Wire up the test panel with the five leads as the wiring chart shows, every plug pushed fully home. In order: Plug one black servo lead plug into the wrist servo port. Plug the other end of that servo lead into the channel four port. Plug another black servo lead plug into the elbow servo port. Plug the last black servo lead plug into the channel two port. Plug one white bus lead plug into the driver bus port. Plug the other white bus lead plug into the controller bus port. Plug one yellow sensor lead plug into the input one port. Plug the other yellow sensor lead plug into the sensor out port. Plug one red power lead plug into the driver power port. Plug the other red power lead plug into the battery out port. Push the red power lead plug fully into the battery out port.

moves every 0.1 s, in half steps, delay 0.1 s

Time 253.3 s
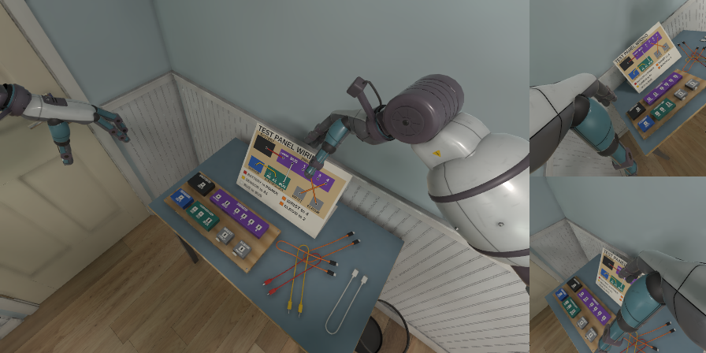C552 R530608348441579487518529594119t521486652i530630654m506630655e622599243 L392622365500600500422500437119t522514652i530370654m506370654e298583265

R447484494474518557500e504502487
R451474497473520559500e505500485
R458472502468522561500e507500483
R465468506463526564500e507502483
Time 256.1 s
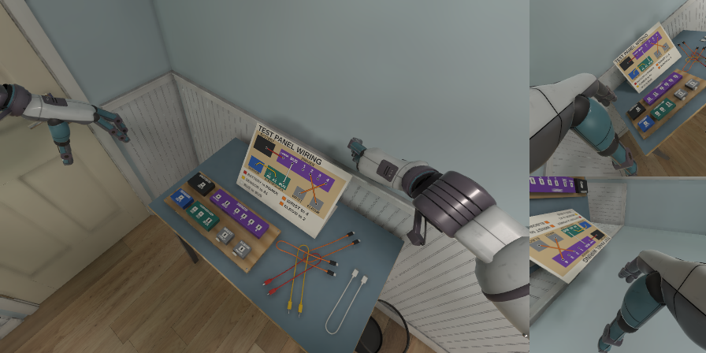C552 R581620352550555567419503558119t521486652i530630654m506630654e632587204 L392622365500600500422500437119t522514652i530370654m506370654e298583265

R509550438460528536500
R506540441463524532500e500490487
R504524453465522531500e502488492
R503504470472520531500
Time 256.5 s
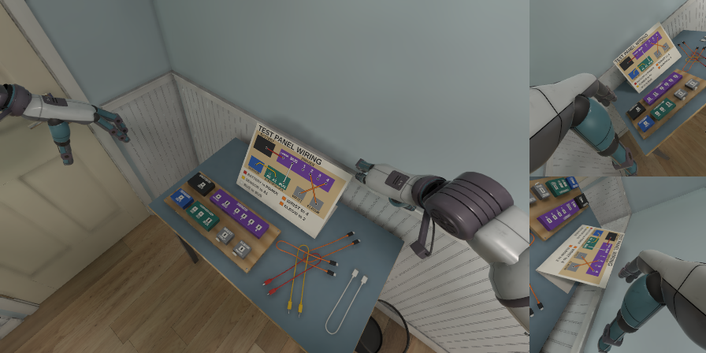C552 R583631337542583537431502573119t521486652i530630654m506630654e632586200 L392622365500600500422500437119t522514652i530370654m506370654e298583265

R501494484477518528500
R502482492482516526500
R500484494484514526500
R498482493484512524500
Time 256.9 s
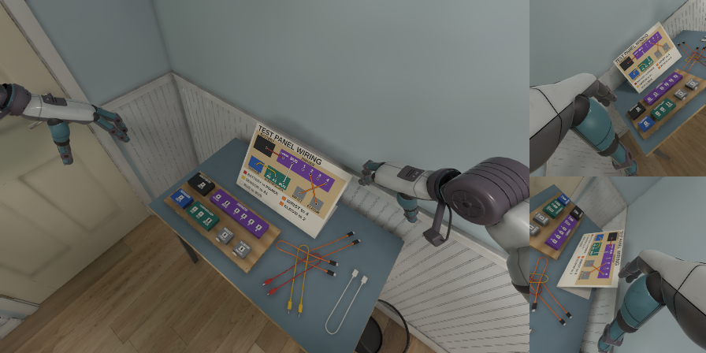C552 R583630332527595518441501581119t521486652i530630654m506630654e632584200 L392622365500600500422500437119t522514652i530370654m506370654e298584266

R497480495487510521500
R497480495488508519500
R495482494490508518500
R495482494491508516500
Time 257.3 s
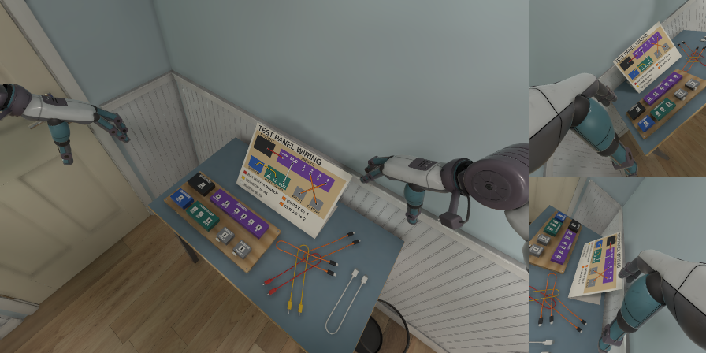C552 R581626330512599507447500585119t521486652i530630654m506630654e632584202 L392622365500600500422500437119t522514652i530370654m506370654e298584266

R497484495492506512500
R497486497495504511500
R497490497495502509500
R499492497496502507500
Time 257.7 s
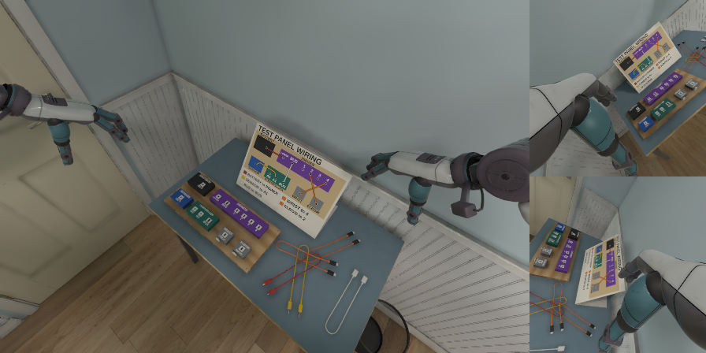C552 R580623329502600502451500587119t521486652i530630654m506630654e632583202 L392622365500600500422500437119t522514652i530370654m506370654e298584266

hold
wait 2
Li499500500m500503500
Li497500500m500524497
Li494500500m501558479
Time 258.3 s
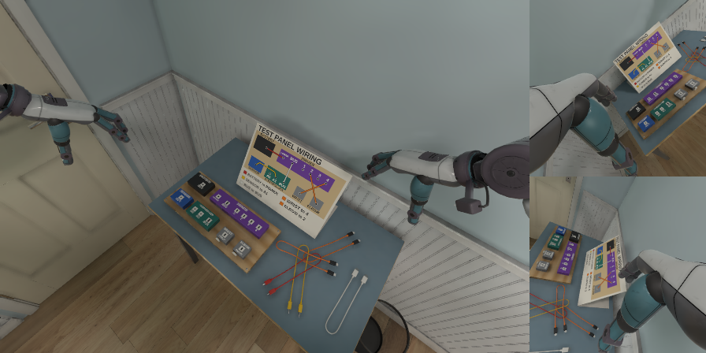C552 R580622329500600500451500587119t521486652i530630654m506630654e632583202 L392622365500600500422500437119t522514652i530370654m506370654e298584266

Li493500499m502568450
Lm502547445
Lm502518461
hold
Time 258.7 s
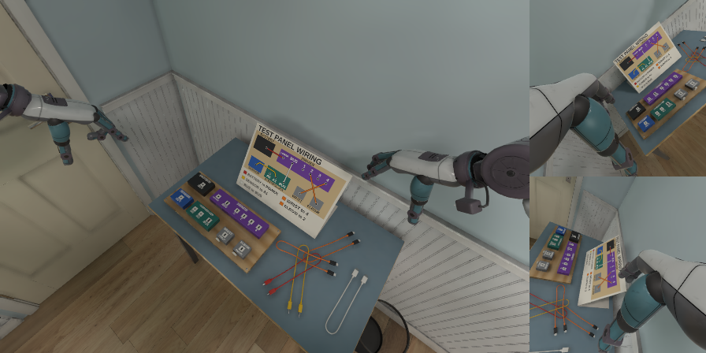C552 R580622329500600500451500587119t521486652i530630654m506630654e632583202 L392622365500600500422500437086t522514652i523373654m508442609e298584266

hold
L523512494499498497500t500499500i499501500
L545526489497496497500t500496501i500504500m500500499
R500500500 L568538483495494496500t500493501i500507500
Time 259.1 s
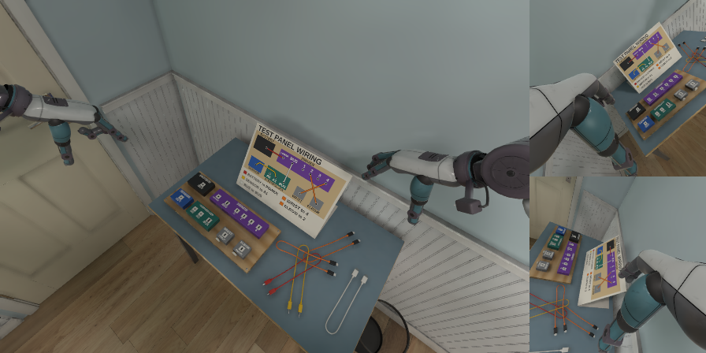C552 R580622329500600500451500587119t521486652i530630654m506630654e632583202 L394623364500600500423500436083t522513652i522375654m509445594e298584266

L584544480494494494500t500491501i500507499
L590548480494492492500t500490501i500507499e521504540
L588548479494490492500t500489500i500507499e523504541
L589548477494492492500t500489500i500508500e524508543
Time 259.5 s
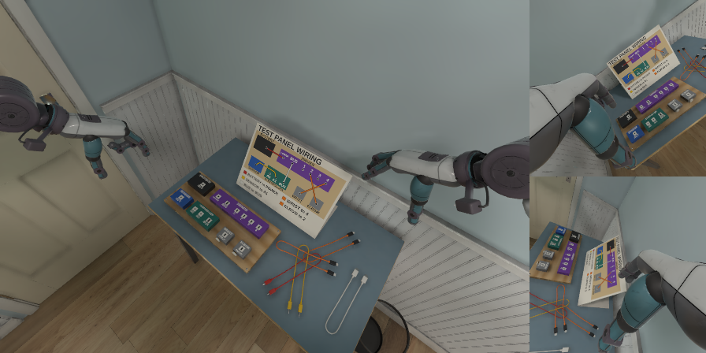C552 R580622329500600500451500587119t521486652i530630654m506630654e632583202 L411632360504600495426500433067t522503653i522386655m509445593e302585274

L591554476492492491500t500489500i500510496
L591552478494492492500t500491498i501511490
L591548478494492492500t500490493i502510486
L591548478495492490500t501489486i502509485
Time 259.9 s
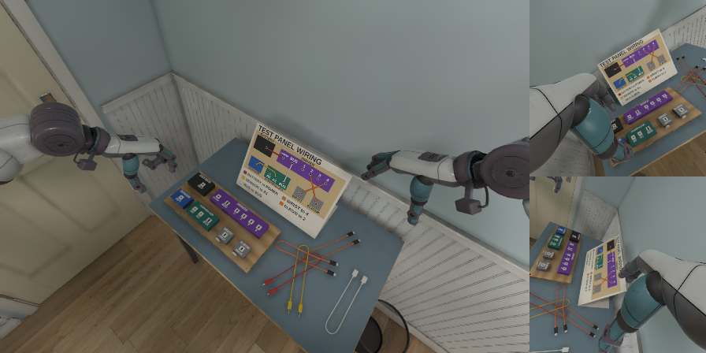C552 R580622329500600500451500587119t521486652i530630654m506630654e632582202 L431643355510599490431500428047t522490653i522399650m509445593e308588284

L589550477495490490500t502490482i502509490e540522552
L589550475494490492500t502493486i502509495e544524553
L589548477496492492500t501493493i502510499e549532553
L589548477497492491500t500491498i501505500e552540549
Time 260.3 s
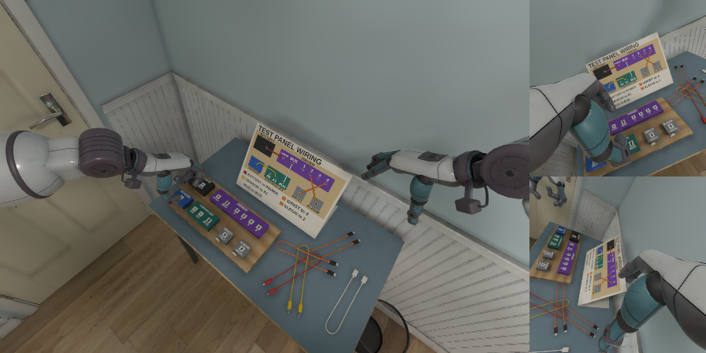C552 R580622329500600500451500587119t521486652i530630654m506630654e632583202 L451654350517598486436500423028t524477635i525412635m509445593e317594296

L589552477495492490500t500491500i500505500e554546548
L590550480495492490500t500493500i500504500e559548547
L590550480497490491500t500494500e562552544
L589550477497490491500t500502499i500502499e565558539
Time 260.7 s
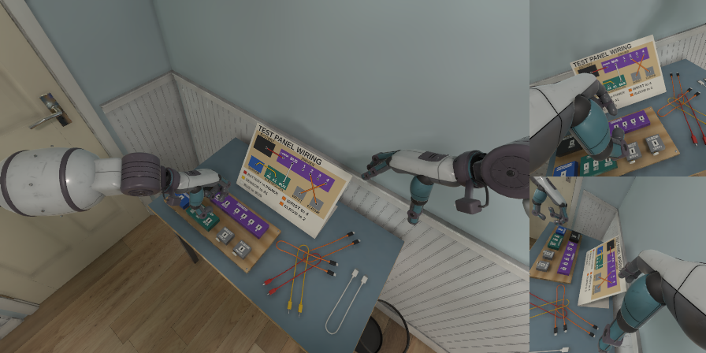C552 R580622329500600500451500587119t521486652i530630654m506630654e632583202 L471665345524596483441501420014t524467633i526419635m509445593e330603307

L589550477497492491500t501496498i502508497m500500497e567562535
L589550477497492491500t500501500i500501500m500501500e570566530
L589552477497490491500t500497501i500499501m500500501e572570524
L590550480497490491500t500499500i500499501m500500501e574572519
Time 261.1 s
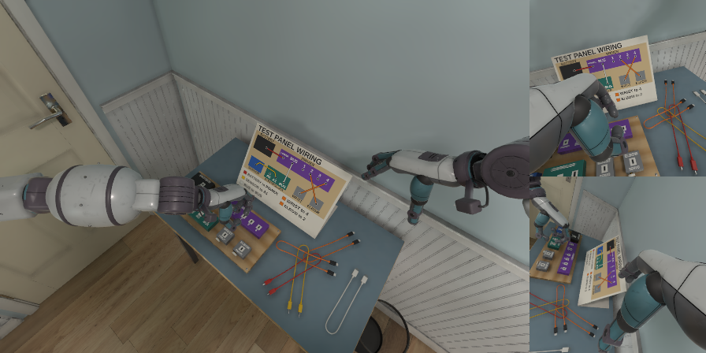C552 R580622329500600500451500587119t521486652i530630654m506630654e632583202 L491676340531593481446501416008t525464632i527425634m509446591e345616316

L589552477497490491500t500498500i500498500m500500501e576574513
L589552477497490491500e576576505
L588552479497490491500e576576498
L588552479497492489500e577574494
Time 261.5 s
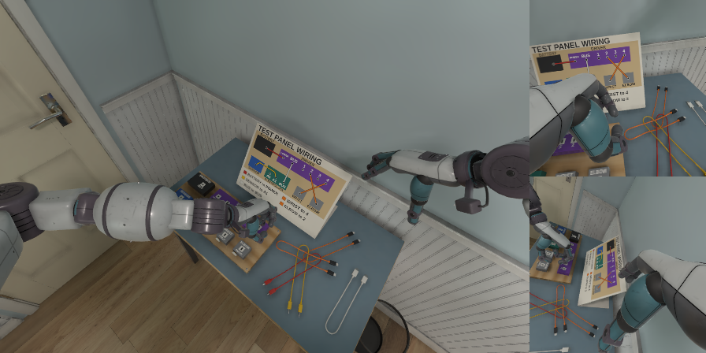C552 R580622329500600500451500587119t521486652i530630654m506630654e632583202 L511687335539590480452501412008t525463633i527422635m509446593e361631319

L588554479497492489500e577576488
L588552479499490491500e579576482
L588552479499490491500e580572477
L589556477499490489500e578570472
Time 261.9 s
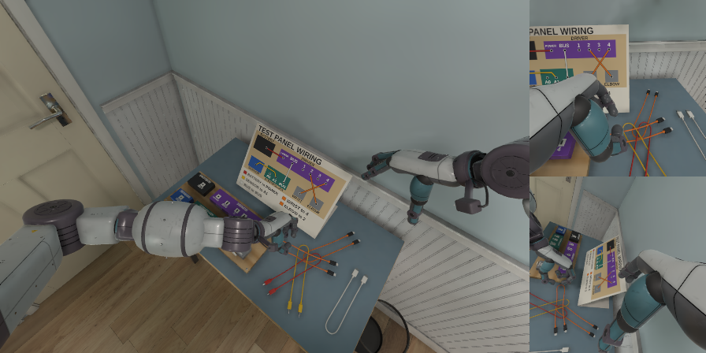C552 R580622329500600500451500587119t521486652i530630654m506630654e632583202 L531698330547586480458502409008t525462633i527421635m509446593e379647317

L586556478499490489500
L586556478497490491500
L584556480497490491500e576564457
L574556483499490491500e568554456
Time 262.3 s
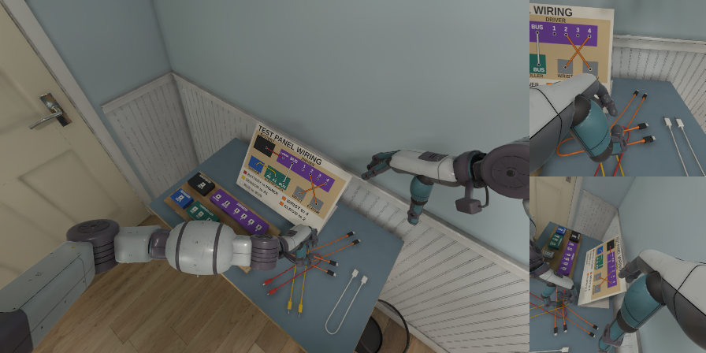C552 R580622329500600500451500587119t521486652i530630654m506630654e632583202 L551710325554582481464502407008t525462633i527421635m509446593e396661310

L560554487500492492500e557546459
L538544491502494494500e538536466
L518536495e520526475
L506520500e508512488
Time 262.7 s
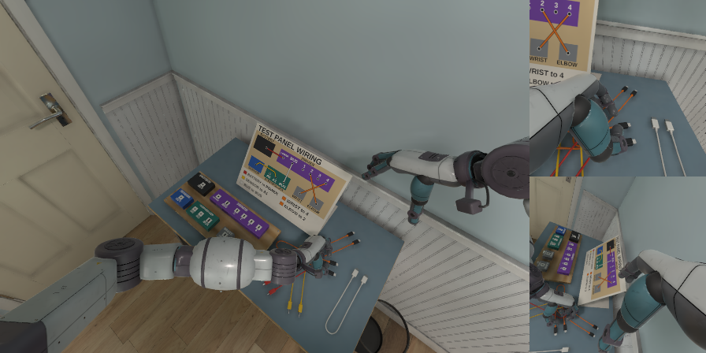C552 R580622329500600500451500587119t521486652i530630654m506630654e632583202 L565720321559579483469503405008t525462633i527421635m509446593e409671303

hold
hold
hold
L509506505500498500500
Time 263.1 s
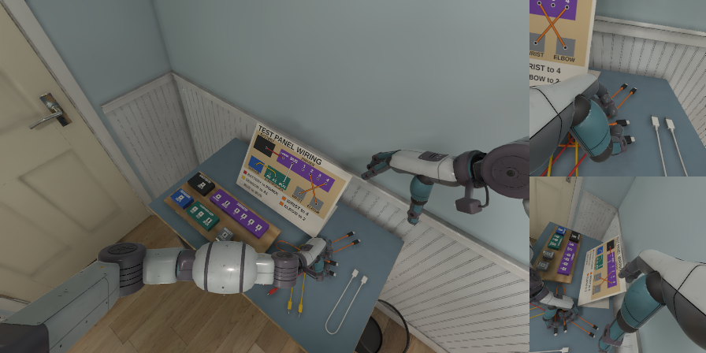C552 R580622329500600500451500587119t521486652i530630654m506630654e632583202 L566723321560579484470503405008t525462633i527421635m509446593e410672301

L518512510
L520516508500498500500
L514518509
L510520503
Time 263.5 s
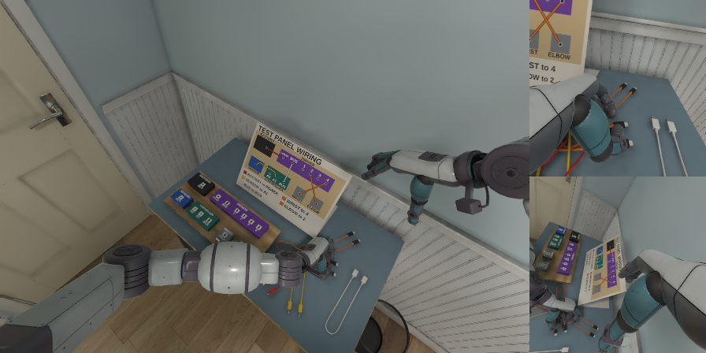C552 R580622329500600500451500587119t521486652i530630654m506630654e632583202 L569726323560579484471503404008t525462633i527421635m509446593e414673300

L504520501
L500512500
Lt499501501
Lt498501501i499500501
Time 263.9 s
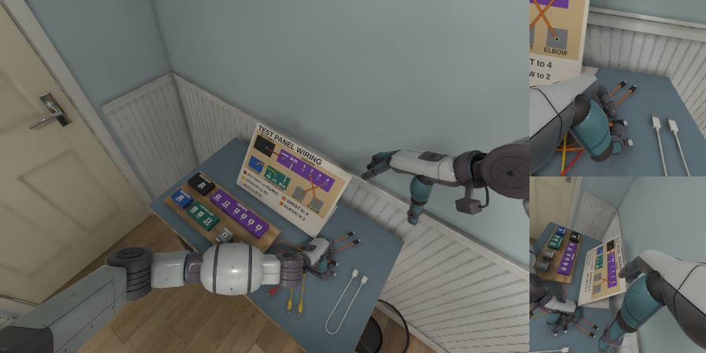C552 R579622329500600500451500587119t521486652i530630654m506630654e632583202 L570728323560579484471503404008t526462632i527421635m509446593e415674299

hold
Lt498500501i500501500
Lt498496501i500505500
Li501505500
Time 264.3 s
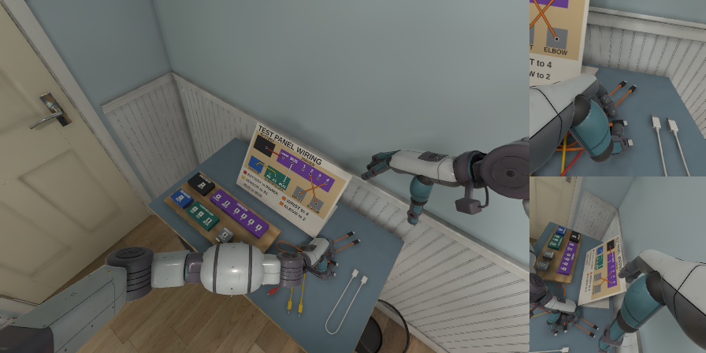C552 R580622329500600500451500587119t521486652i530630654m506630654e632583202 L570728323560579484471503404007t526462633i526421635m509446593e415674299

Li501505500
Lt499497500i501505500
Lt498497500i500505500
Lt498497500i500505500
